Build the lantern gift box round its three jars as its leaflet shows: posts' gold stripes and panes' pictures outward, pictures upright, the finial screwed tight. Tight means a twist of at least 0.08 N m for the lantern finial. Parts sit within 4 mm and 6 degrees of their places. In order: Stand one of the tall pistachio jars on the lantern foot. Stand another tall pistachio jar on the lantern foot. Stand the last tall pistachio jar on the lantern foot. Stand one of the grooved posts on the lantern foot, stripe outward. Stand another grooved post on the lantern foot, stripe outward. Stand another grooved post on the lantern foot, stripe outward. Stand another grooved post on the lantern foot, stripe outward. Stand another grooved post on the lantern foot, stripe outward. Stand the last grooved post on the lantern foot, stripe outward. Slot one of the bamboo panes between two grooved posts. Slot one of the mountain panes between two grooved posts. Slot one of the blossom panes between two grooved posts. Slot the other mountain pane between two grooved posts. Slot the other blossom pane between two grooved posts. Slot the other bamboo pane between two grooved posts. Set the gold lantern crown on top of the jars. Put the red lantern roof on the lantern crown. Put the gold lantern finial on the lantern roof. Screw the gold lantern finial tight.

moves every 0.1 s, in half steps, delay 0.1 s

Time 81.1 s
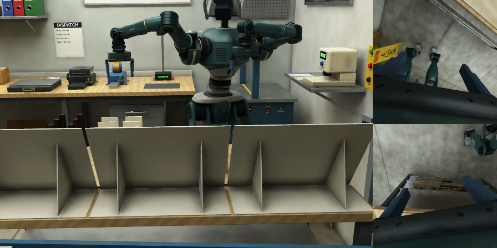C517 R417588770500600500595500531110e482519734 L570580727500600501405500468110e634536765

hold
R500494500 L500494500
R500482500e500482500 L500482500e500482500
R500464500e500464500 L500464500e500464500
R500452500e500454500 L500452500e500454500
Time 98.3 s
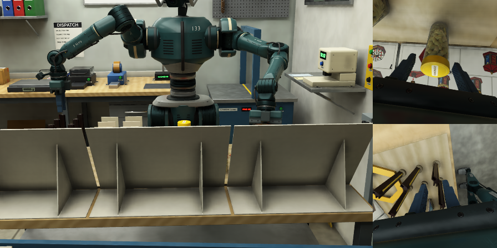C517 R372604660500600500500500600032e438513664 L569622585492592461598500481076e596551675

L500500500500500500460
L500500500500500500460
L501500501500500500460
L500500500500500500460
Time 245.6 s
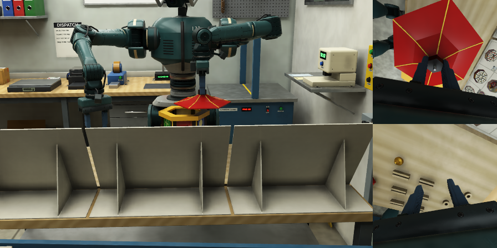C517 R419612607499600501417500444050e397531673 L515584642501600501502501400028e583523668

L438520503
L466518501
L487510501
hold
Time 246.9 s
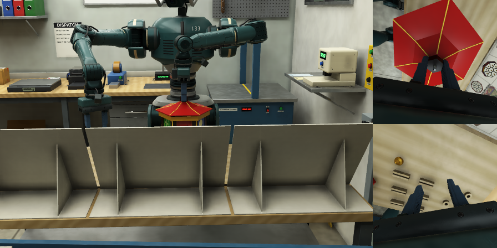C517 R419612607499600501417500444050e397530673 L500592643500600501504501400028e571527664

L500506500500494500500
hold
hold
L500506500499500501523
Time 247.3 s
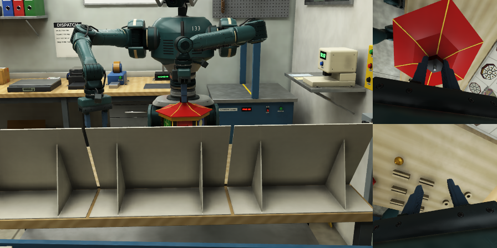C517 R419612607499600501417500444050e397530673 L500592643500600501507501400028e570527664

hold
hold
L500500500499498499500
L500500500
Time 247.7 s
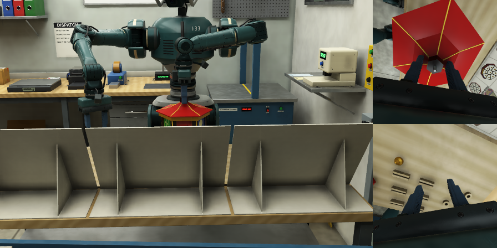C517 R419612607499600501417500444050e397531673 L500593643500600501507501400050e571527664

L500500500500500500500
R501502501 L500496500
R511508503 L500472500
R521518505 L501448499
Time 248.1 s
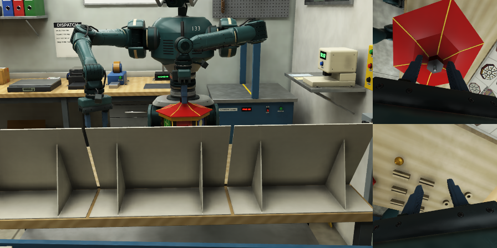C517 R420613607499600501417500444050e397531673 L500590643500600501507501400051e571526664

R541534509 L512446495
R559548511499500499500 L527458489
R574560514 L558466477
R580564514 L584470465
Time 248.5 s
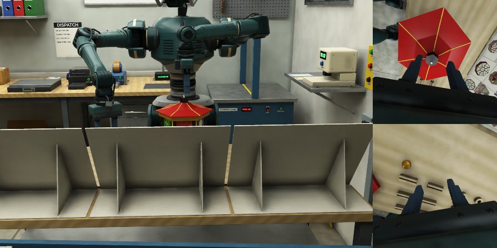C517 R431623609499600501417500444050e402535669 L506581640500600500507501400051e576522666

R581564515 L604476457
R579562515 L611480453
R560548513 L611482453501502499500
R542534508 L611484453e556500533
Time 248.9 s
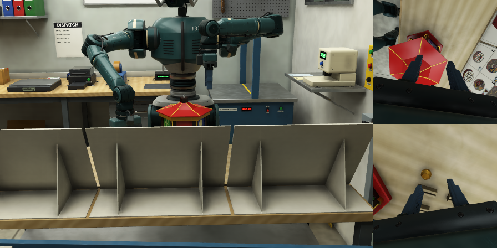C517 R446634612499600501417500444050e409540666 L526576632499600501507501400051e588522671

R521518502 L613486455e551500532
R507506502 L611486453e541502528
L611486453e531500523
L611486453
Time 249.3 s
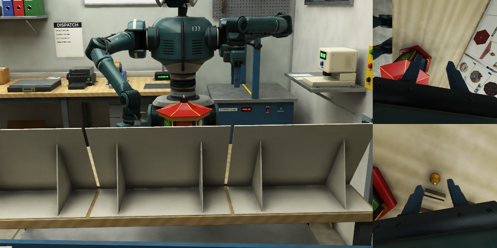C517 R450638613499600500417500444050e413543664 L554573620500600501506501400051e600522678

L610488454
R500500500 L606488456
L584490465
L561492475
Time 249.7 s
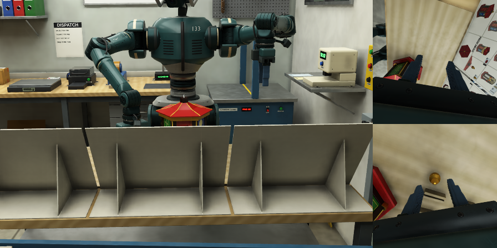C517 R450638613499600500417500444050e413543664 L576570611499600502506502400051e603523680

L533496486
hold
hold
hold
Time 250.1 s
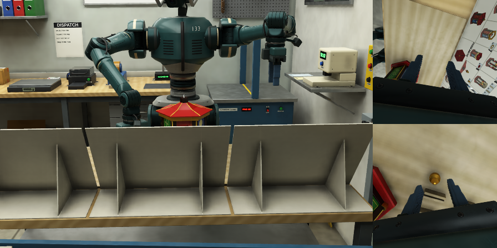C517 R450638613500600500417500444050e413543664 L580570609500600501506501400051e603523680

R500522500
R500544500
R500552500
R501546499500500500500
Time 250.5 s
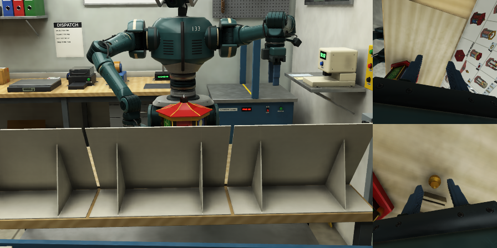C517 R450644613499600501417500444050e415546664 L580570609500600501506501400051e603523680

R500528500
hold
hold
hold
R501500499500500500460
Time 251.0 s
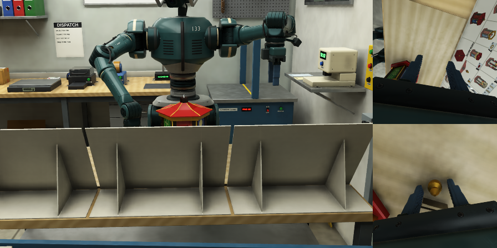C517 R450649613499600501417500444050e417551664 L580570609500600501506501400051e603523680

R501500499500500500460
R500500500500500500460
R500500500500500500463
hold
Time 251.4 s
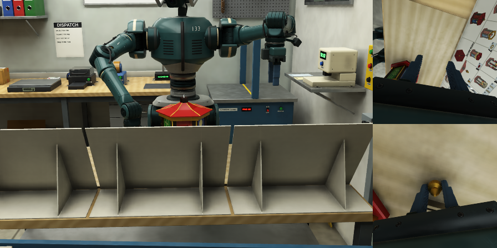C517 R450649613499600501417500444027e417551664 L580570609500600501506501400051e603523680

hold
R500482500e496482498
R500450500e487458498
R501414501500496500500
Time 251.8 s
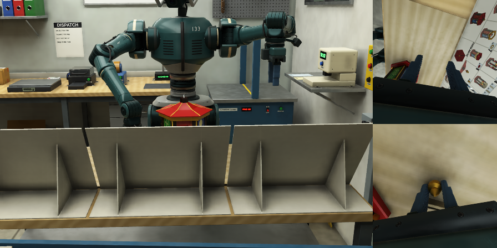C517 R450644613499600500417500444027e416547664 L580570609500600501506501400051e603523680

R505390506500492500500
R515378511500476500500
R529378520501454501500
R545388529501432501500
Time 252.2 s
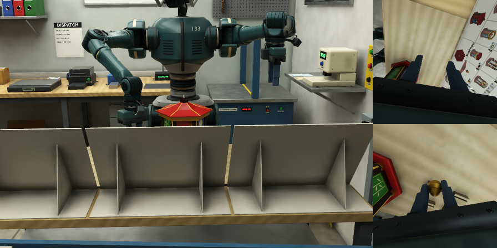C517 R454619615499600500429499429027e410531666 L580570609500600501506501400051e603523680

R558396537503412500500
R564408541503402500500e510452505
R567424542500400500500e515460502
R567434542500398500500e521468500
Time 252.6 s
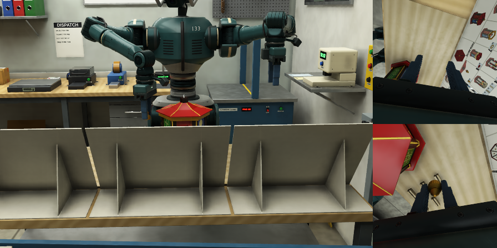C517 R465601622499600500482500402027e410523667 L580570609500600501506501400051e603523680

R566438540500398500500
R567440542500398500500
R566442543501398501500
R566448543501398501500
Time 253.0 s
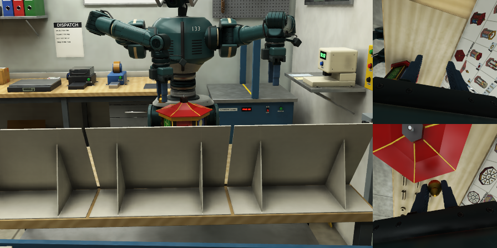C517 R481586632499600500563500422027e417516666 L580570609500600501506501400051e603523680

R567452542501398499500e540484493
R563464540501404499500e540488493
R556482535500416500500e539498492
R541506528501434501500e532508490
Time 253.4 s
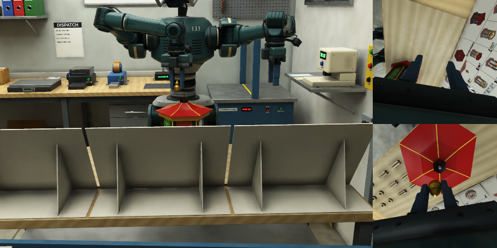C517 R494578639500600500597500474027e423514665 L580570609500600501506501400051e603523680

R526526517500458500500
R512530508500478500500
hold
hold
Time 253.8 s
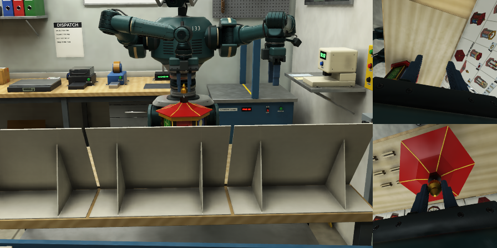C517 R499583643499600500600501503027e428516663 L580570609500600501506501400051e603523680

R500500500
hold
R500502500
R497504503
R498510504501502499500
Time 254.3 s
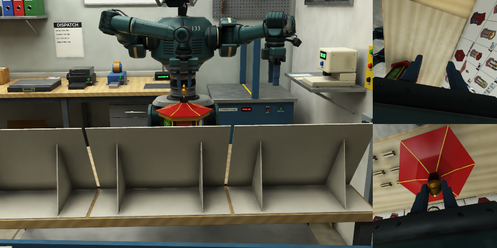C517 R499583643499600500600501502027e428516663 L580570609500600501506501400051e603523680

R500514503
R500514500
hold
hold
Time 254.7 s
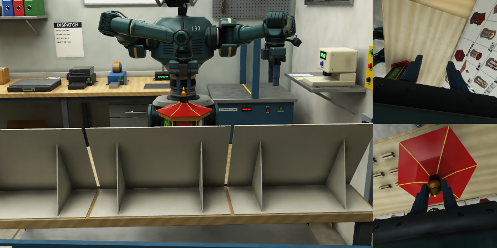C517 R498586643500600501600500501027e428518663 L580570609500600501506501400051e603523680

hold
R500504500
R500510500500508500500
R500506500500548500500
R501500501500592500500
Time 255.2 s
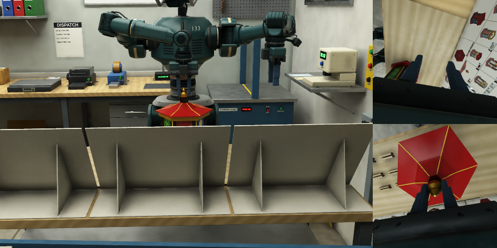C517 R498587643500600501600500499027e428518663 L580570609500600501506501400051e603523680

R503502500500614500500e507482505
R501504499500616500500
R500504500500616500500
R500504500500616500500e508478506
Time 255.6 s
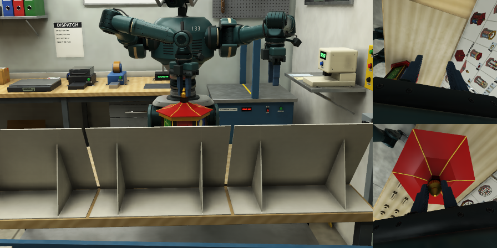C517 R499587643500600501563500423027e429514664 L580570610500600501506501400051e603523680

R501504499500614500500
R501504499500618500500
R500504500501618501500
R500504500501616501500e515476508
